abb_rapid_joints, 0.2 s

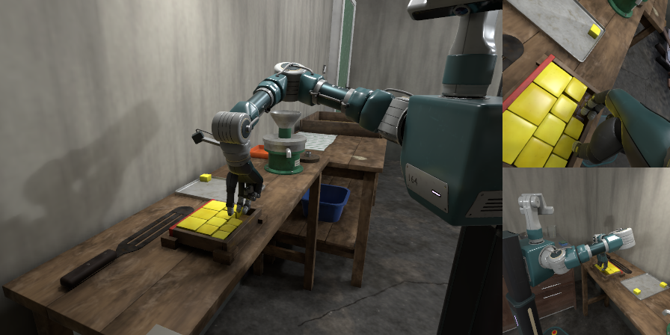R joints 111 42 -118 108 -78 91 -1, 474 -165 80, 14 29 -95, -46 -83 -32, 46, tips 15 16 125, 24 78 125, 6 77 125, -10 40 64, -21 39 58. Torso joints 603. Base. Camera 479 551 418, -6 -95 -30, -100 6 0
MoveAbsJ [111.5,42.2,-118.3,107.8,-78.1,91.3,-1.5], vmax, fine, tool0;
g_MoveTo 46.3;
Set_thumb [14.9,16.1,124.6];
Set_index [24.1,77.5,125.2];
Set_middle [6.2,77.3,125.5];
Set_ring [-9.8,40.3,64.4];
Set_little [-21.3,38.9,58.4];
Set_torso [602.8];
Set_base [0.0,0.0,0.0];

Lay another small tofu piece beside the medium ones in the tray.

MoveAbsJ [112.9,43.8,-118.1,107.2,-78.2,93.6,-5.6], vmax, fine, tool0;
g_MoveTo 52.4;
Set_thumb [14.9,11.1,124.6];
Set_index [24.1,82.5,125.2];
Set_middle [6.2,82.3,125.5];
Set_ring [-9.8,40.2,65.3];
Set_little [-21.3,39.0,59.3];
